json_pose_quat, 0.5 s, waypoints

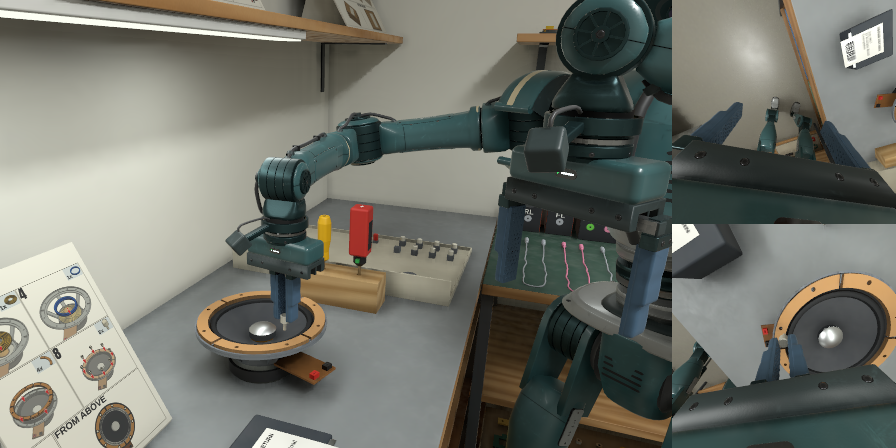R 509 -293 150, 0 1 -100, 43 -90 -1, 13. L 457 120 336, 0 0 -100, 0 -100 0, 110. Base. Camera 852 353 524, -53 -79 -30, -83 55 2
{"right": {"position": [0.509, -0.293, 0.150], "rotation": [0.004, -0.975, -0.221, -0.004], "gripper": 0.013}, "left": {"position": [0.457, 0.120, 0.336], "rotation": [0.000, 1.000, 0.000, 0.000], "gripper": 0.110}, "base": [0.000, 0.000, 0.000]}

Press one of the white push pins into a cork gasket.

{"right": {"position": [0.511, -0.287, 0.141], "rotation": [0.004, -0.974, -0.227, -0.003], "gripper": 0.000}, "left": {"position": [0.457, 0.120, 0.335]}}
